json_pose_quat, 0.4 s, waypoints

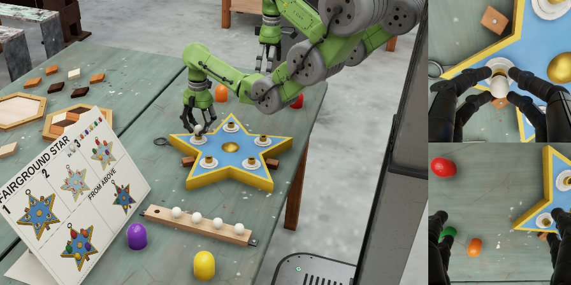R 360 -285 228, 0 0 -100, 0 100 0, 126, tips 18 -74 147, 18 74 147, -18 74 147, -18 -74 147. L 521 -34 90, 0 0 -100, -99 10 0, 20, tips 19 18 147, 18 -18 147, -18 -18 147, -18 18 147. Base. Camera 30 1187 941, 28 -77 -57, -94 -34 0
{"right": {"position": [0.360, -0.285, 0.228], "rotation": [0.001, 0.000, -1.000, -0.001], "gripper": 0.126, "thumb": [0.018, -0.074, 0.147], "index": [0.018, 0.074, 0.147], "middle": [-0.018, 0.074, 0.147], "ring": [-0.018, -0.074, 0.147]}, "left": {"position": [0.521, -0.034, 0.090], "rotation": [0.001, -0.669, 0.743, 0.002], "gripper": 0.020, "thumb": [0.019, 0.018, 0.147], "index": [0.018, -0.018, 0.147], "middle": [-0.018, -0.018, 0.147], "ring": [-0.018, 0.018, 0.147]}, "base": [0.000, 0.000, 0.000]}

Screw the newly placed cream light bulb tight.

{"right": {"rotation": [0.001, 0.000, -1.000, 0.000]}, "left": {"rotation": [0.000, -0.669, 0.744, 0.002], "gripper": 0.005, "thumb": [0.019, 0.010, 0.147], "index": [0.018, -0.010, 0.147], "middle": [-0.018, -0.010, 0.147], "ring": [-0.018, 0.010, 0.147]}}
